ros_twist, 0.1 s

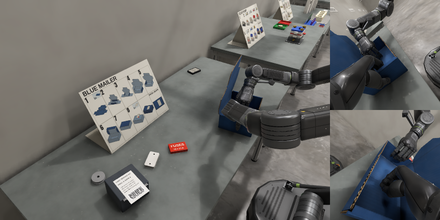R 459 -3 797, -1 10 -99, -14 98 11, 0, tips 14 45 123, 22 50 125, 5 49 125, -13 51 122, -28 89 109. L 425 157 823, 1 -16 -99, -8 98 -17, 5, tips 15 -36 125, 22 -56 122, 4 -55 120, -12 -53 117, -28 -63 109. Base. Camera 198 1049 1550, 48 -64 -60, -79 -61 1

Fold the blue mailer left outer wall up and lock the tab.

right_twist: {linear: {x: 0.068, y: 0.079, z: 0.009}, angular: {x: 0.01, y: 0.00, z: -0.21}}
right_gripper: {position: 0.000}
right_thumb: {thumb_x: 0.000, thumb_y: 0.000, thumb_z: 0.000}
right_index: {index_x: 0.000, index_y: 0.000, index_z: 0.000}
right_middle: {middle_x: 0.000, middle_y: 0.000, middle_z: 0.000}
right_ring: {ring_x: 0.000, ring_y: 0.000, ring_z: 0.000}
right_little: {little_x: 0.000, little_y: 0.000, little_z: 0.000}
left_twist: {linear: {x: 0.092, y: 0.078, z: -0.002}, angular: {x: -0.01, y: -0.04, z: -0.17}}
left_gripper: {position: 0.000}
left_thumb: {thumb_x: 0.000, thumb_y: 0.000, thumb_z: 0.000}
left_index: {index_x: 0.000, index_y: 0.000, index_z: 0.000}
left_middle: {middle_x: 0.000, middle_y: 0.000, middle_z: 0.000}
left_ring: {ring_x: 0.000, ring_y: 0.000, ring_z: 0.000}
left_little: {little_x: 0.000, little_y: 0.000, little_z: 0.000}
cmd_vel: {linear: {x: 0.000, y: 0.000}, angular: {z: 0.00}}
